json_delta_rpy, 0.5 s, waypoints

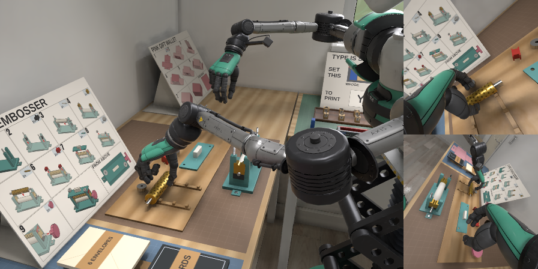R 490 -255 911, 0 0 -100, 50 87 0, 27, tips 15 26 124, 23 68 125, 7 68 125, -10 40 66, -22 39 59. L 646 58 789, 0 0 -100, -98 21 0, 42, tips 15 -18 124, 23 -75 125, 6 -75 125, -10 -40 66, -21 -39 60. Base. Camera 459 859 1295, 9 -90 -42, -99 -10 1

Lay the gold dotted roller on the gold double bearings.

{"right": {"position": {"x": 0.0, "y": 0.0, "z": 0.1}, "grip": 0.29, "thumb": {"thumb_x": -0.1, "thumb_y": 0.1, "thumb_z": 0.0}, "index": {"index_x": -0.1, "index_y": 0.6, "index_z": -0.1}, "middle": {"middle_x": 0.0, "middle_y": 0.1, "middle_z": 0.0}, "ring": {"ring_x": 0.0, "ring_y": 0.0, "ring_z": -0.5}, "little": {"little_x": 0.1, "little_y": -0.1, "little_z": 0.0}}, "left": {"position": {"x": -0.6, "y": -0.8, "z": -19.8}, "rotation": {"roll": 0.0, "pitch": -0.1, "yaw": 0.0}, "grip": 0.39, "thumb": {"thumb_x": 0.0, "thumb_y": -5.0, "thumb_z": 0.0}, "index": {"index_x": 0.0, "index_y": 4.0, "index_z": 0.0}, "middle": {"middle_x": 0.0, "middle_y": 4.0, "middle_z": 0.0}, "ring": {"ring_x": 0.0, "ring_y": 0.0, "ring_z": 0.1}, "little": {"little_x": 0.4, "little_y": -0.1, "little_z": -0.5}}, "base": {"forward": 0.1, "left": 0.0, "turn_left": 0.0}}
